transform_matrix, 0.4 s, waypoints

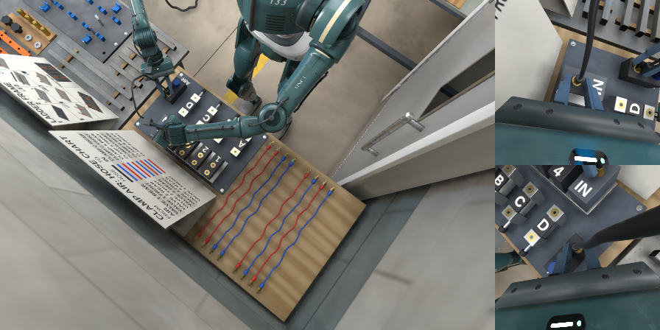R 430 -194 66, 33 48 -81, 82 -57 1, 24. L 560 -114 76, 6 -61 -79, -100 -9 0, 25. Base. Camera 640 366 1208, -15 -12 -98, -62 79 0
right matrix: 0.460 0.823 0.335 0.430 0.670 -0.569 0.477 -0.194 0.583 0.005 -0.813 0.066; gripper: 0.024
left matrix: 0.070 -0.996 0.056 0.560 -0.784 -0.090 -0.615 -0.114 0.617 -0.001 -0.787 0.076; gripper: 0.025
base: 0.000 0.000 0.000

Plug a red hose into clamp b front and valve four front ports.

right matrix: 0.459 0.823 0.335 0.430 0.671 -0.568 0.477 -0.194 0.583 0.006 -0.813 0.067
left matrix: 0.069 -0.996 0.057 0.558 -0.788 -0.090 -0.609 -0.107 0.612 -0.003 -0.791 0.080; gripper: 0.024
